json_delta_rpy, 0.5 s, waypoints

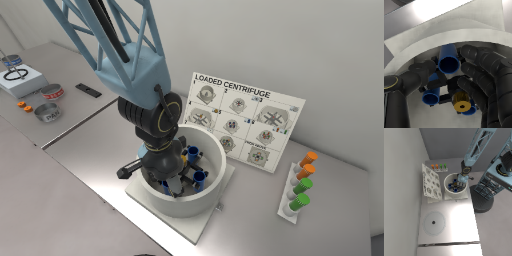R 357 -254 161, 2 -1 -100, 92 38 1, 40, tips 0 -32 176, 30 27 178, 0 31 179, -30 29 178. Camera 111 -277 640, 66 -13 -74, -18 -98 1

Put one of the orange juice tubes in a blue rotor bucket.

{"arm": {"position": {"x": 1.8, "y": -38.3, "z": 74.4}, "rotation": {"roll": -0.1, "pitch": -0.1, "yaw": 0.5}, "grip": 0.31, "thumb": {"thumb_x": 0.0, "thumb_y": -4.2, "thumb_z": 0.0}, "index": {"index_x": 0.0, "index_y": 6.0, "index_z": 0.0}, "middle": {"middle_x": 0.0, "middle_y": 3.0, "middle_z": -1.0}, "ring": {"ring_x": 0.0, "ring_y": 4.7, "ring_z": 0.0}}}
